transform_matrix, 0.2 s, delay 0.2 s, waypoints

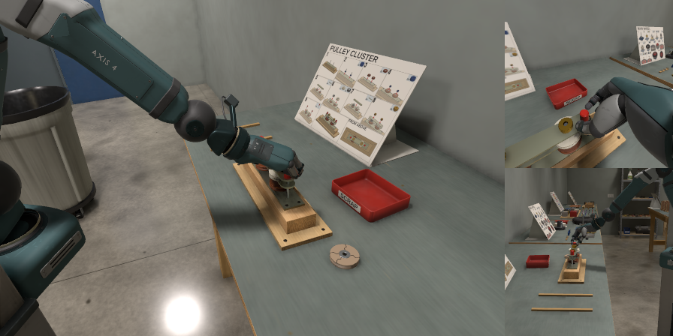R 287 -526 129, 58 -21 -78, -34 -94 0, 17, tips 15 25 124, 15 69 126, 7 43 74. Base. Camera -323 -593 505, 84 20 -51, 19 -98 -7
matrix: 0.737 -0.340 0.584 0.287 -0.270 -0.940 -0.207 -0.526 0.620 -0.005 -0.785 0.129; gripper: 0.017; thumb: 0.015 0.025 0.124; index: 0.015 0.069 0.126; middle: 0.007 0.043 0.074
base: 0.000 0.000 0.000

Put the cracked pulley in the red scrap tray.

matrix: 0.729 -0.344 0.592 0.287 -0.267 -0.939 -0.217 -0.525 0.631 0.000 -0.776 0.146; index: 0.015 0.069 0.125
base: 0.000 0.000 -0.001
